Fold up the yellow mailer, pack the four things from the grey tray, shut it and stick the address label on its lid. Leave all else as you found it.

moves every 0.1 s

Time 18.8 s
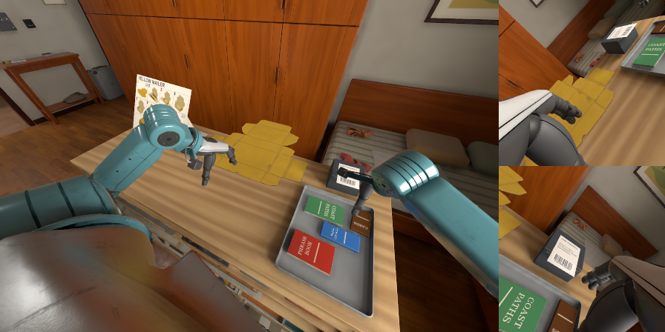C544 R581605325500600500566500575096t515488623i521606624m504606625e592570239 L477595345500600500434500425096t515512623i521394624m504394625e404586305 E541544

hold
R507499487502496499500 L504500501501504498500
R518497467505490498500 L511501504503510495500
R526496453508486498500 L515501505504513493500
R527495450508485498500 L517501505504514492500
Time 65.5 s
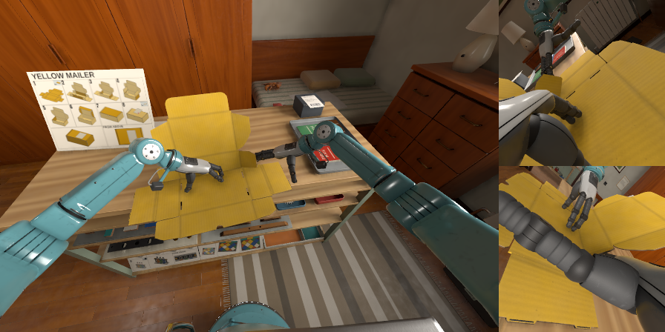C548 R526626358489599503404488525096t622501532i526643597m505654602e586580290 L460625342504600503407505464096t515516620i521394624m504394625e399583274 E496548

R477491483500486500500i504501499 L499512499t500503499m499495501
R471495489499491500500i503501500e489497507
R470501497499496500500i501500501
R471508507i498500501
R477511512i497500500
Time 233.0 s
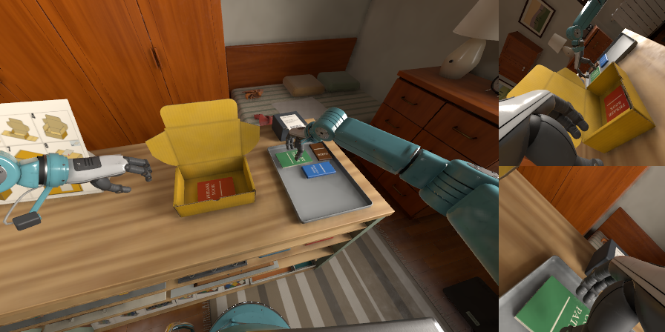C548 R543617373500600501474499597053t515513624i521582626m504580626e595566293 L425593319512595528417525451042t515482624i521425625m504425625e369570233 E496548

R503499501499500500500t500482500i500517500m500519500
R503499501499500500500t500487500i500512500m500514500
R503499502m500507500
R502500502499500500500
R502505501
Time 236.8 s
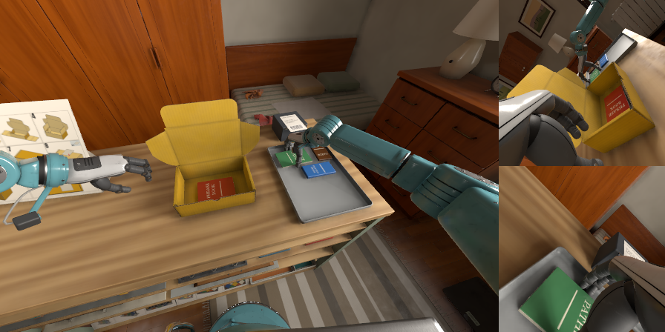C548 R543624375500600500474500597079t515499624i521594625m504592625e593569293 L425593319513595528417526451042t515482624i521425625m504425625e370570234 E496548

hold
R501507498
hold
Rm500499500
R501508497t500504500i500497500m500498500
Rt500509501i500495501m500497501
hold
Ri500495501m500495501
Ri500495500
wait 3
R501507498
R501505498
R501504498
hold
R501503498
hold
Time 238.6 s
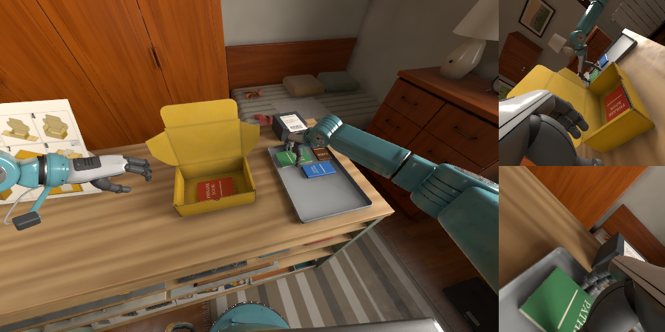C548 R543624374500600500474500596076t515501625i521592626m504593625e593569293 L425593319513595528417526451042t515482624i521425625m504425625e370570233 E496548

hold
R501501499499500500500
hold
R501499499
R501497499
R501493499
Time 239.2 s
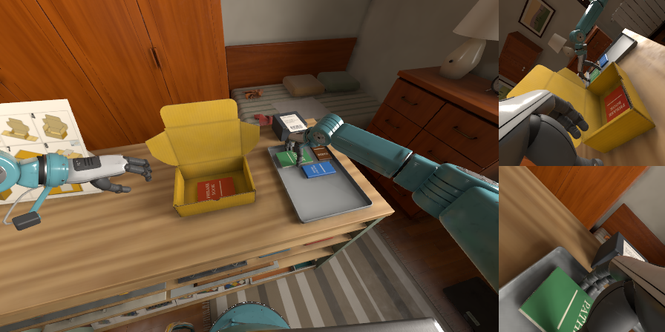C548 R544623374500600499474501596076t515501625i521592626m504592625e594569293 L425593319512595528417525451042t515482624i521425625m504425625e369570233 E496548

R500489500
R500485500
R500484500
R500489500
hold
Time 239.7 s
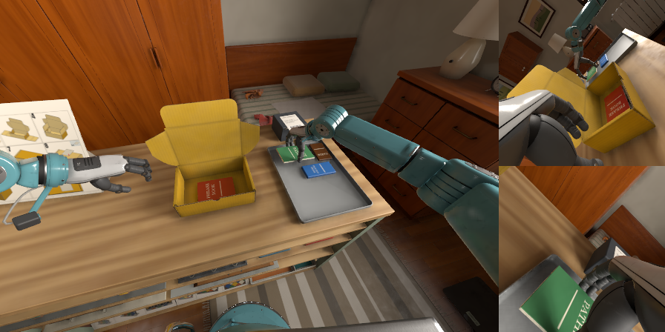C548 R543617373500600499474501596076t515501625i521592626m504592626e595566293 L425593319512595528417525451042t515482624i521425625m504425625e369570233 E496548

hold
hold
R495485493
R489471484
R483469473500501500500
R478477465
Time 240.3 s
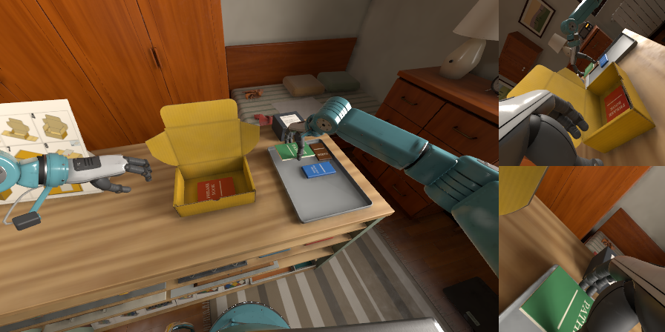C548 R539608367500600499474501597076t515501625i521592626m504592626e597564292 L425593319513595528417526451042t515482624i521425625m504425625e369570233 E496548

R475482461499501500500
R473484459499501500500e501497501
R471485457500501500500e497497503
R470486458500501500500
R467488463
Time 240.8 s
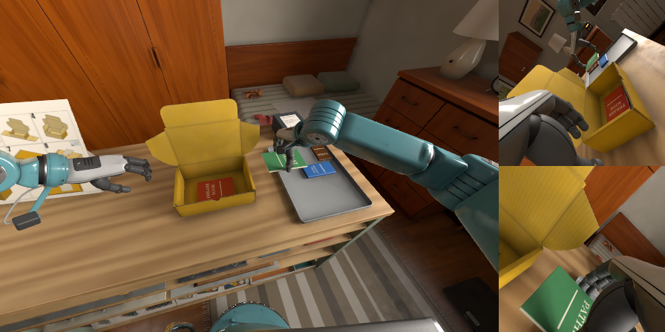C548 R525599346500600500476500597076t515501625i521592626m504592626e597563293 L425593319512595528417525451042t515482624i521425625m504425625e369570233 E496548

R464491470499501500500
R458495480
R452499488
R448502493500501500500e452501516
R447504496
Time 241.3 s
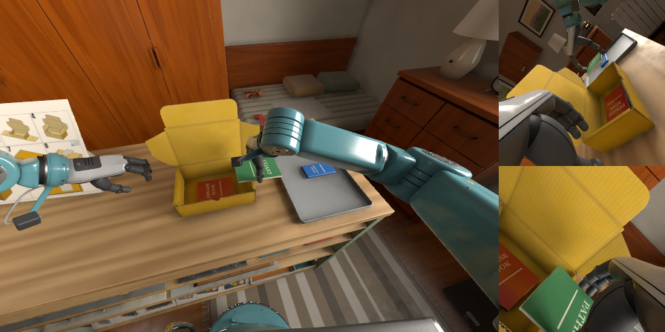C548 R501597336500600499478501598076t515501625i521592626m504591626e577565301 L425593319512595528417525451042t515482624i521425625m504425625e369570233 E496548

R448505497
R449507497
R452512498
R457519499501501500500
R468529500e471508494
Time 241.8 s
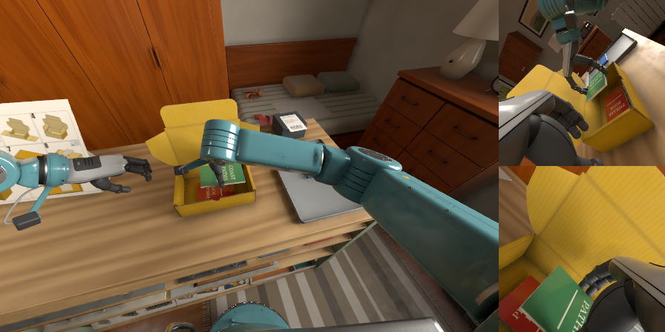C548 R475602335501600499479501598076t515501625i521592626m504591626e552567303 L425593319512595528417525451042t515482624i521425625m504425625e370570233 E496548

R479536501e483511493
R490536502
R498533501
R500525500
R500518500
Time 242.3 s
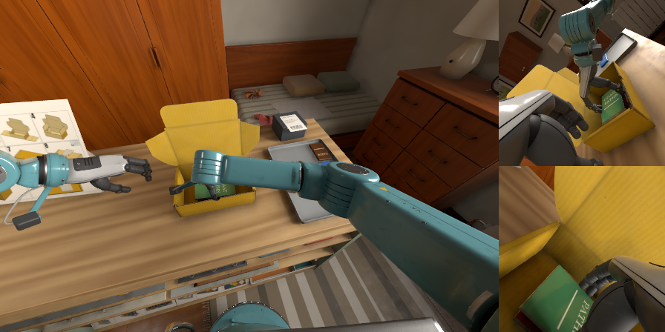C548 R469619335501600500479501598076t515501625i521592626m504591626e547573299 L425593319512595528417525451042t515482624i521425625m504425625e369570233 E496548

R500509500
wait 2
Rt500504500i500498500m500498499
Rt499500500i500499500m500499500
Rt500499500i500501500m500501500
Rt500499500i500502500m500502500
Rt500498500i500503500m500503500
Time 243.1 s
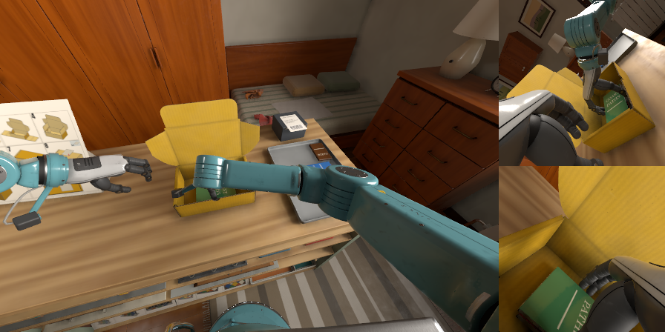C548 R469621335501600500479500598080t515498625i521594625m504594625e547574299 L425593319513595528417525451042t515482624i521425625m504425625e369570233 E496548

Rt500497500i500503500m500503500
Rt500497500i500505500m500505500
Rm500505500
Rt500499500
hold
R500498500t500499500
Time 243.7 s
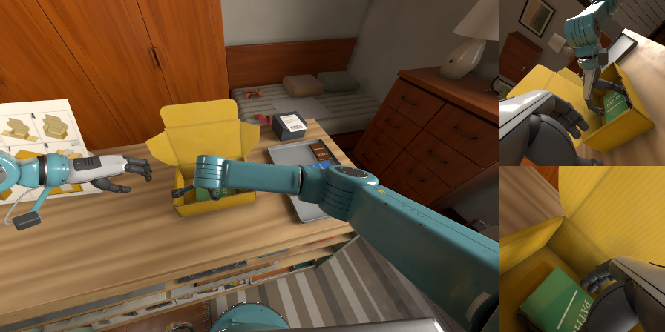C548 R469621335500600500479500598089t515495624i521599625m504599625e547574299 L425593319513595528417525451042t515482624i521425625m504425625e369570233 E496548

R500495500
R500489500
R502481500
R505472500
R508464500e507483509
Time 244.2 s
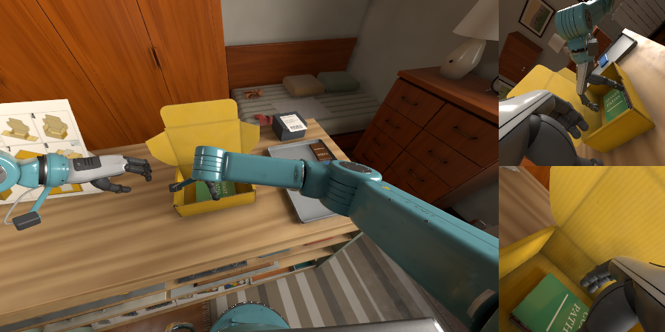C548 R470613335500600500479500598090t515494624i521599625m504599625e548572300 L425593319513595528417525451042t515482624i521425625m504425625e370570233 E496548

R513461500e512481510
R521464501e519484509
R531473504e527489506
R540482507e536494503
R546490509e543497499
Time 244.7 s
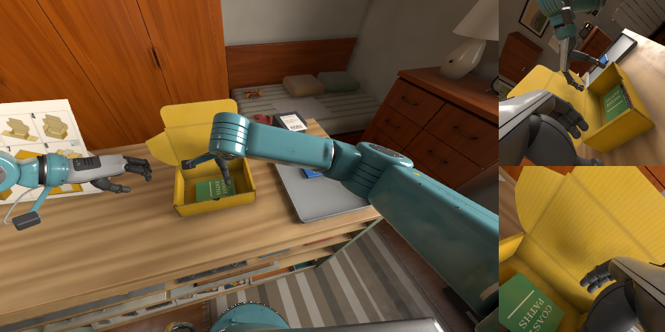C548 R484597337500600500479500598090t515494624i521599625m504600625e560564304 L425593319513595528417526451042t515482624i521425625m504425625e369570233 E496548

R550496510500500500500e547499496
R552499510e549499492
R553500510
R553499511
R553500511
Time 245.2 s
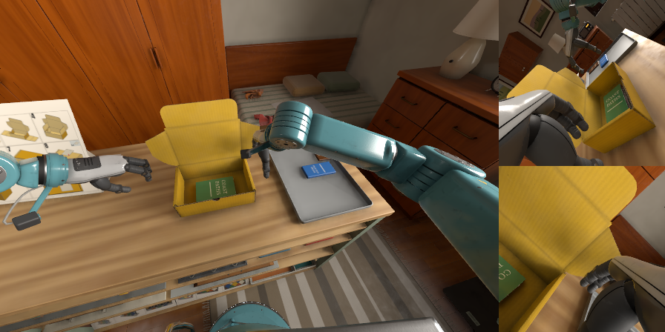C548 R511596342500600501479499598090t515494624i521599625m504600625e586564298 L425593319513595528417526451042t515482624i521425625m504425625e369570233 E496548

R553500511
R553501511
R552505512e539492476
R550509514
R548514515501500500500
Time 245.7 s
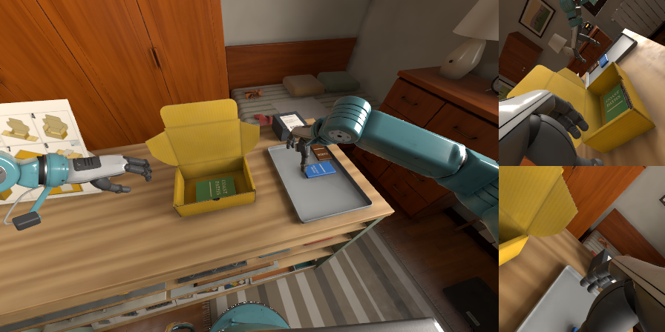C548 R539598348500600500479500598090t515494624i521599625m504600625e607561286 L425593319513595528417526451042t515482624i521425625m504425625e369570233 E496548

R546519516
R545522518501501500500
R545524518
R535519514
R517509507
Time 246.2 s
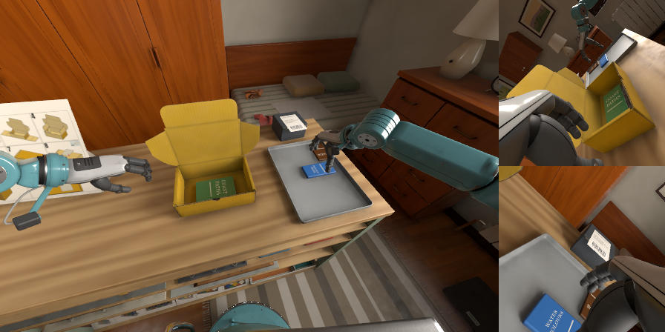C548 R562608356500600501479499598090t515494624i521599625m504600625e616561276 L425593319513595528417526451042t515482624i521425625m504425625e369570233 E496548

hold
hold
hold
R501507501499499500500t500505500i500495500m500494500
R503515502t500511500i500489500m500489500
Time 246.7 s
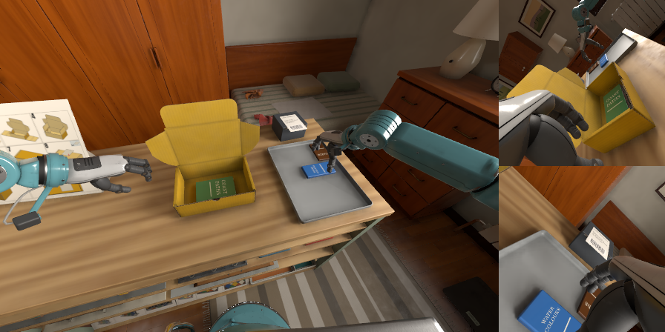C548 R564610357500600501479499598087t515495625i521597626m504598625e616562276 L425593319512595528417525451042t515482624i521425625m504425625e369570233 E496548

R503521501499499500500t500511500i500489500m500488500
R501523500t500510500i500489500m500488500
R501522500t500510500i500489500m500488500e498505500
R500519500t500510500i500496500m500495500
R500515500t500502500i500496500m500496500
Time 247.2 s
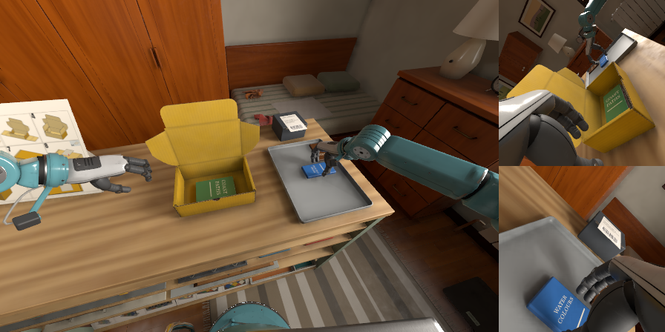C548 R564621357500600500478500598053t515513625i521580626m504580625e615565276 L425593319512595528417525451042t515482624i521425625m504425625e369570233 E496548

R500512499t500502500
R500508499t500501500i500499500m500499500
R500504500t501507499i500497499m500498499
Rt501510499i500495499m500497499
Rt501511499
Rt501511499i500494500m500496500
hold
Rt501511499
hold
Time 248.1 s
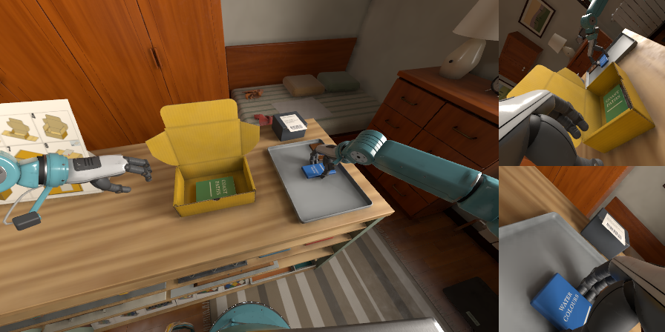C548 R564624357500600500478500598052t515512624i521579625m504579625e614566276 L425593319513595528417526451042t515482624i521425625m504425625e370570233 E496548

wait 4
R500499500
R500496500
R500493501
R500490500
R500485500
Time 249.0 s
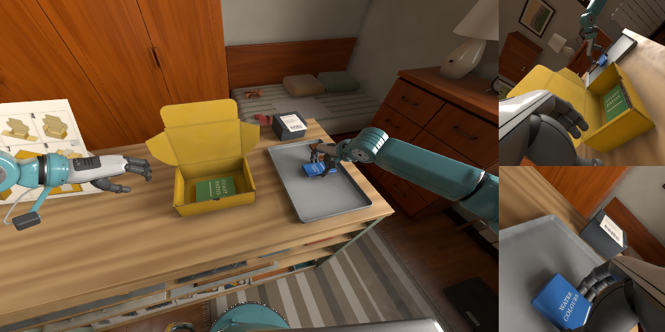C548 R564621357500600500478500598052t515513624i521579625m504579625e615565276 L425593319513595528417525451042t515482624i521425625m504425625e369570233 E496548

R500482500
R500487501
hold
hold
hold
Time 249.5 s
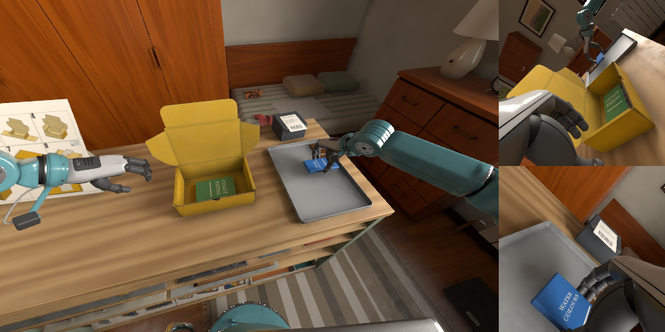C548 R564617357500600500478500598052t515513624i521579625m504579625e615563276 L425593319512595528417525451042t515482624i521425625m504425625e369570233 E496548

R491484495
R481470490
R471469485
R463477481
R457482479e486499516
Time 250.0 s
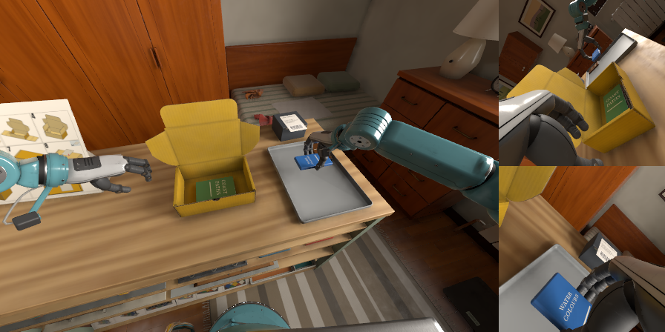C548 R551604350500600501478499598052t515513624i521579625m504579625e613562279 L425593319512595528417525451042t515482624i521425625m504425625e369570233 E496548

R453484477
R453484476
R453485477
R452487481
R450491485
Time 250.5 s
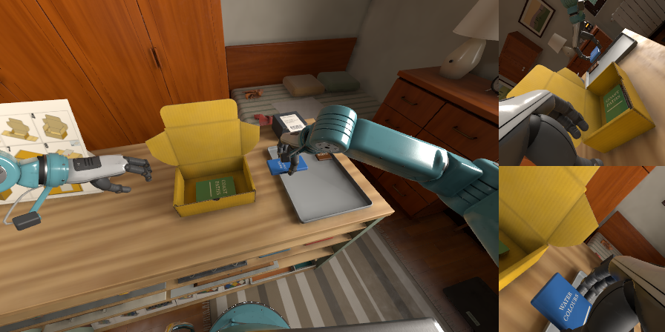C548 R525597339500600500478500598052t515513624i521579625m504579625e601564290 L425593319512595528417525451042t515482624i521425625m504425625e369570233 E496548

R448496489e456503525
R447500492e453503522
R446502494e450503519
R446503495500500500500e448503515
R446504496e448502511
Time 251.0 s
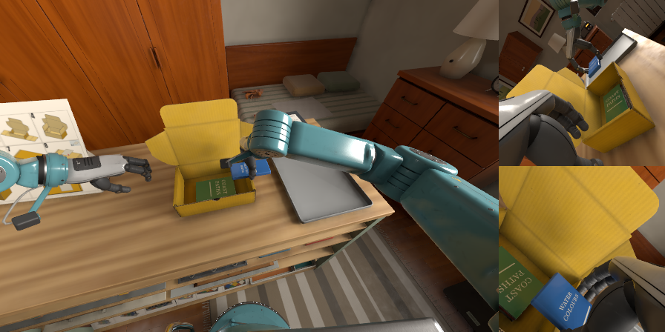C548 R496597336500600500478500598052t515513624i521579625m504579625e575565301 L425592319512595528417525451042t515482624i521425625m504425625e369570233 E496548

R446505496e448500507
R449509497
R453514498
R463524500
R474532501
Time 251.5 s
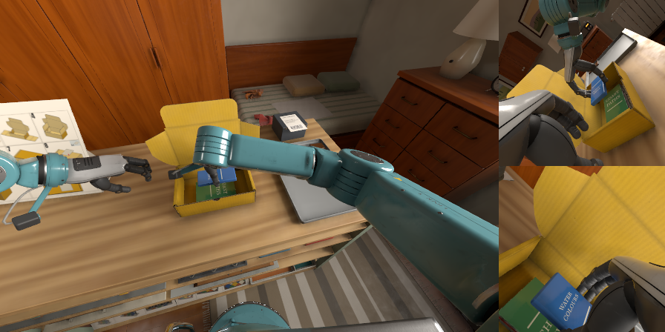C548 R472606335501600500478500598052t515513624i521579625m504579625e551567302 L425593319512595528417525451042t515482624i521425625m504425625e370570233 E496548

R487535501
R495533501
R499527501e500509495
R500519500
R501509500
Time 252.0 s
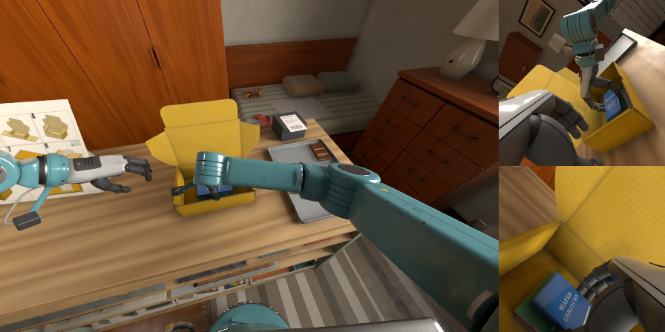C548 R470620336500600500478500598052t515513624i521579625m504579625e548573299 L425593319512595528417525451042t515482624i521425625m504425625e370570233 E496548

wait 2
Rt500506500i500497500m500498500
Rt499500500i500499500m500499500
Rt500499500i500501500m500501500
Rt500499500i500502500m500502500
R500501500t500498500i500503500m500503500
Rt500497500i500503500m500504500
Rt500496500i500506500m500506500
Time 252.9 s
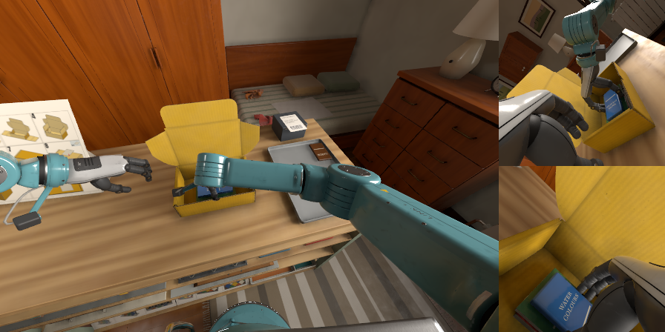C548 R470620336500600500478500598059t515509624i521582626m504583625e548574299 L425593319513595528417525451042t515482624i521425625m504425625e369570233 E496548

Rt500498500i500506500m500506500
Rm500505500
Ri500501500
R500499500i500499500m501503500
R500497500
R500491500m501500500
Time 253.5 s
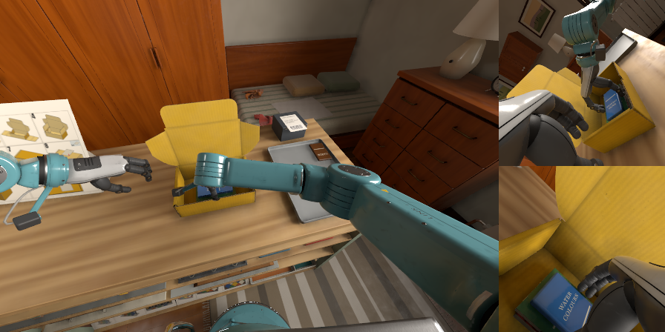C548 R470619335500600500478500598065t515507624i521587626m504589625e548574299 L425593319513595528417525451042t515482624i521425625m504425625e370570233 E496548

R502483500i500499500m500498500
R504475499
R508467499m499498500
R513465500
R520467501e517484509
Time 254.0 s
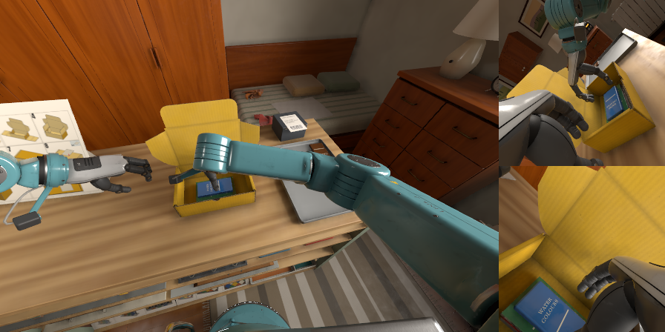C548 R473605335500600500478499598064t515507624i521586626m504586625e551569302 L425593319513595528417526451042t515482624i521425625m504425625e370570233 E496548

R530475502500501499500
R538483503
R545492504499501500500
R550499506499501500500
R552503507e549500491
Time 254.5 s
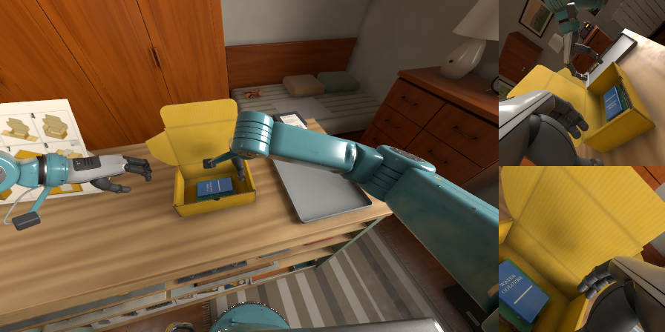C548 R494597337500600500480500598064t515507624i521586626m504586625e570566302 L425592319513595528417526451042t515482624i521425625m504425625e369570233 E496548

R552503506500501500500e549498488
R552502507500501500500e547497485
R551503510e543497483
R548504514499501499500e539495482
R546505519e533494483
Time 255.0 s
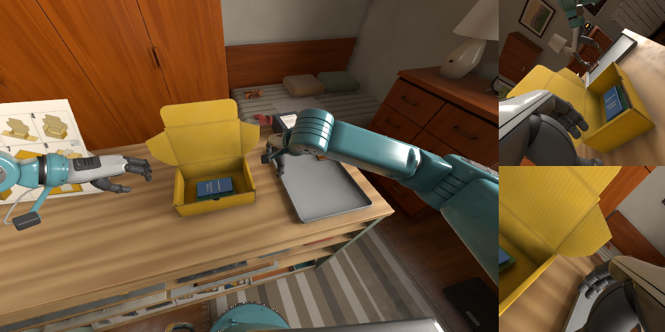C548 R522599341500600500481500598064t515507624i521586626m504586625e595565294 L425593319513595528417526451042t515482624i521425625m504425625e369570233 E496548

R543507524500501500500e528495484
R541509529500501500500e521496487
R540509533500501500500e515496490
R539509534500501500500e511496492
R538509534e507497495
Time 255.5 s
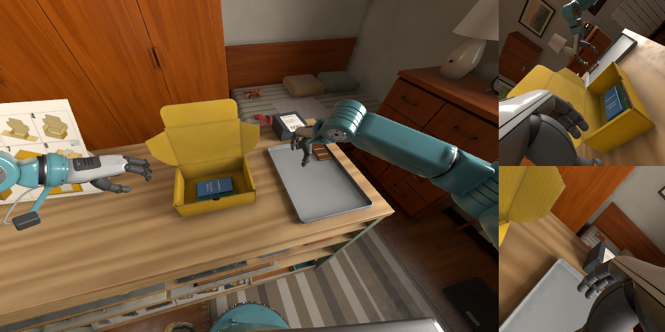C548 R544603356500600499482501598064t515507624i521586626m504586625e605562287 L425593319512595528417525451042t515482624i521425625m504425625e369570233 E496548

R538509534501501500500e504497498
R538510534
R539510534501501500500
R539510534
R539510534500501500500
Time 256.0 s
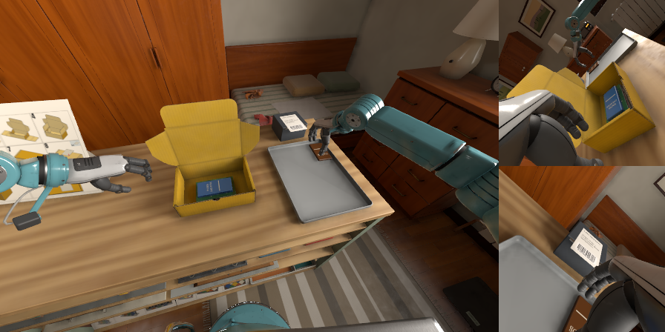C548 R565609375500600500484500599064t515507624i521586626m504586625e605561288 L425593319512595528417525451042t515482624i521425625m504425625e369570233 E496548

R530508526
R514504512
R503501503501501499500
hold
hold
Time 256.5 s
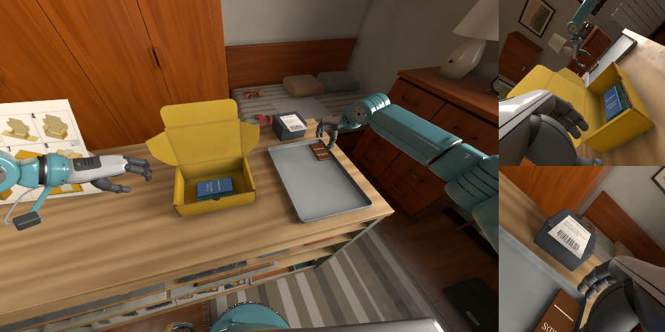C548 R573611381500600500485500599064t515507624i521586626m504586625e603561290 L425593319512595528417525451042t515482624i521425625m504425625e369570233 E496548

R501512501500499500500t500505500i500496500m500495500
R503522503
R503524502500499500500t500501500i499500500m500499500
R501519501t500504500i500497500m500499500
R501513501t500501500i500498500m500499500
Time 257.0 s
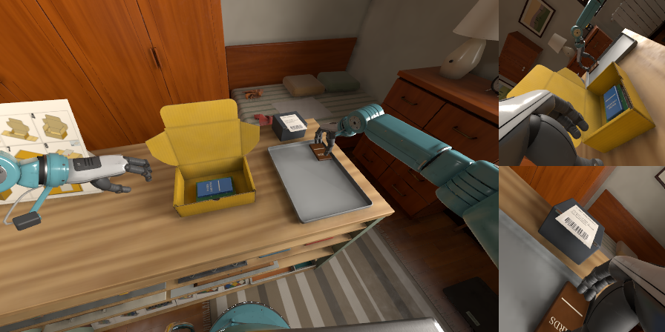C548 R574620382500600500484500599057t515511624i521583626m504583625e601565290 L425593319512595528417525451042t515482624i521425625m504425625e369570233 E496548

R500510500t500503500
Rt500501500
Rt500501500
Rt501500500
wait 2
R500503495
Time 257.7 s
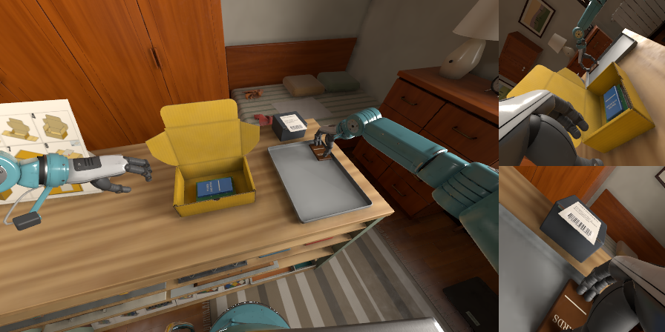C548 R574622382500600500484500599053t515513624i521581626m504581625e600566290 L425593319513595528417525451042t515482624i521425625m504425625e370570233 E496548

R499503490
R499503488
R500503488i500499500
R500503488t500499500
R500502488
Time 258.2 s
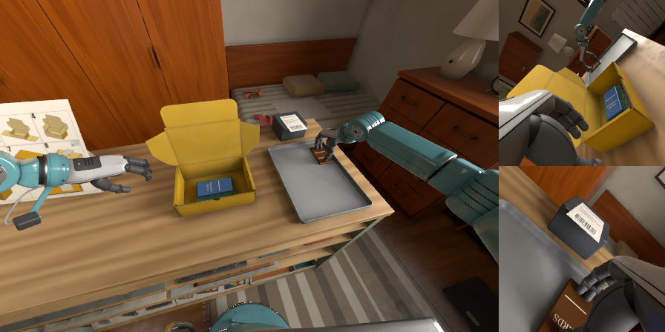C548 R573622377500600501484499599053t515513624i521581626m504581625e604566286 L425593319513595528417526451042t515482624i521425625m504425625e370570233 E496548

R499502489
R500502491i500498499
R500501494
R500499497i500499500
R500494500i500501500e503494501
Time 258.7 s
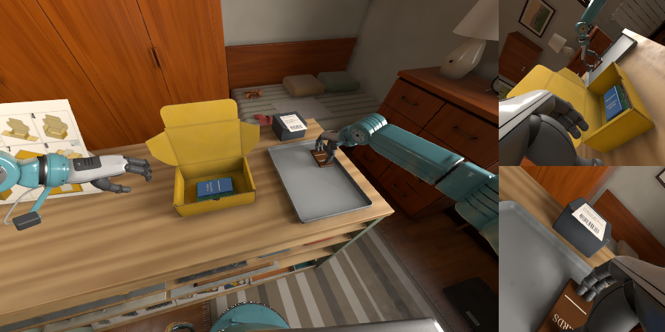C548 R573621373500600500484500599053t515513624i521580625m504581625e607566284 L425593319513595528417525451042t515482624i521425625m504425625e369570233 E496548

R500489501
R500491500i500501500
hold
R500499500
hold
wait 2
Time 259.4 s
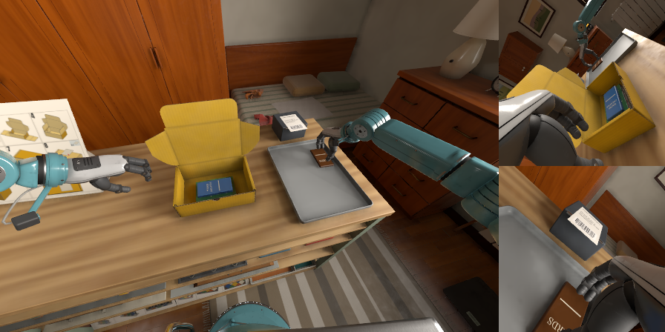C548 R573618373500600500484500599053t515513624i521581625m504581625e608564284 L425592319512595528417525451042t515482624i521425625m504425625e369570233 E496548

R500498501t500495500i500506500m500505500
R500496501t500489500i500511500m500511500
R500495502t500484500i500515500m500516500
R500494502t500484500i500515500m500517500
R500494502t500485498i500511500m500514500
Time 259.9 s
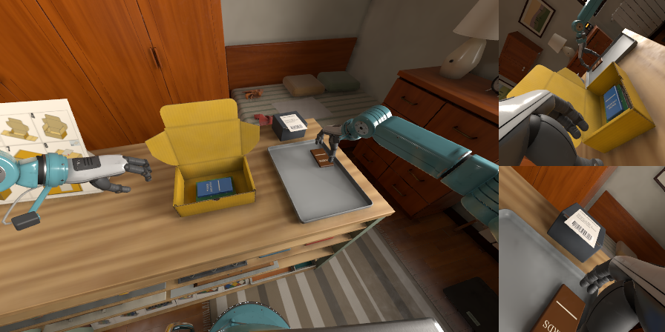C548 R573616374500600500484500599091t515494625i521600625m504600625e608563284 L425592319512595528417525451042t515482624i521425625m504425625e369570233 E496548

R500495502
R500497501t500496499i500504499
hold
hold
hold
R500510498
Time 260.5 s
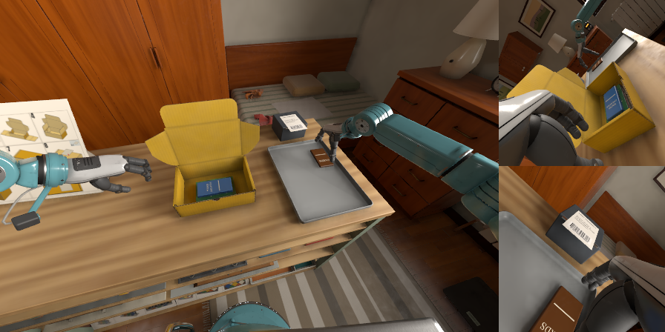C548 R573615375500600500484500599096t515488623i521605625m504606625e608563285 L425592319513595528417525451042t515482624i521425625m504425625e369570233 E496548

R500520497
R499521497
R499516499
R500511500
R501509499
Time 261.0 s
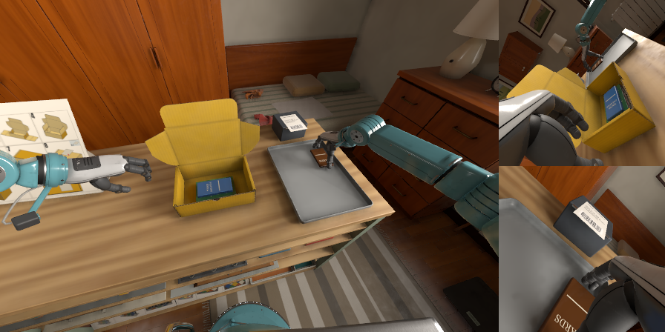C548 R573623374500600500484500599096t515488623i521605625m504606625e607566284 L425592319513595528417525451042t515482624i521425625m504425625e369570233 E496548

R500505500
hold
R500503500m501501500
hold
hold
R500503499t500504501i500495501m500494500
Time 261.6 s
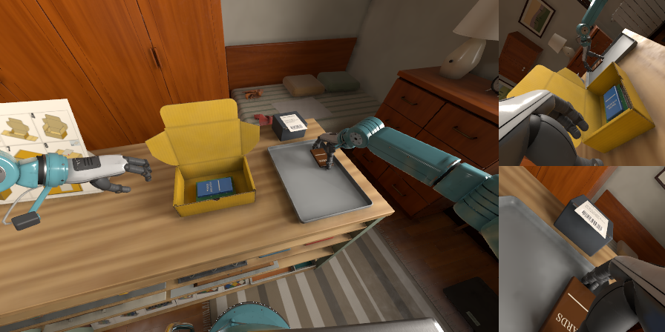C548 R573624374500600501484499599096t515488623i521605625m504606625e607567284 L425592319513595528417525451042t515482624i521425625m504425625e369570233 E496548

Ri500495501
Rt500505501i500496500
Rt500503501i500503499m500493501
Rm500493501
R501504499
hold
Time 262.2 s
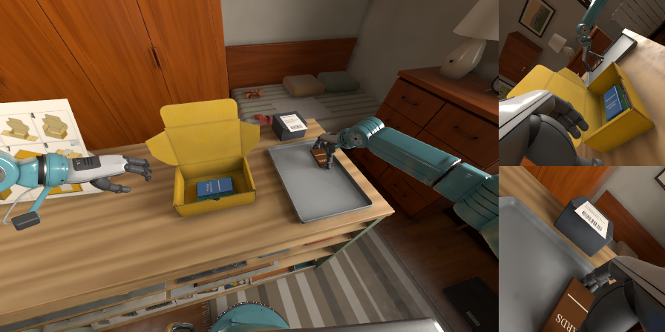C548 R573624374500600502484498599096t515489623i521601626m504600625e607567284 L425592319513595528417526451042t515482624i521425625m504425625e370570233 E496548

Rt500507502i500501500m500498501
Rt500511503i500497501m500497501
Rt500513503i500495501m500496501
Rt500511502
Rt500510502
hold
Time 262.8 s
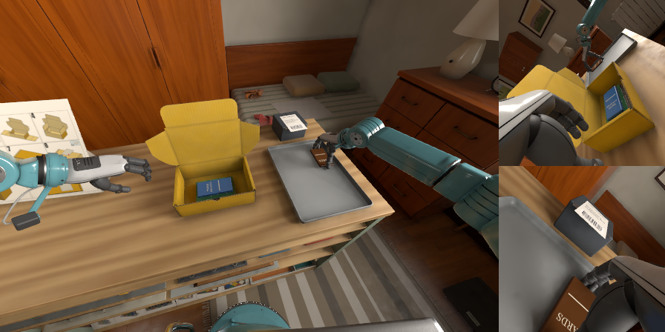C548 R573624374500600501484499599095t515492624i521601625m504601625e607567284 L425592319513595528417526451042t515482624i521425625m504425625e369570233 E496548

R500501500500500500500
R500501499499500500500
R500499499m500494500
R500495499
R501488500
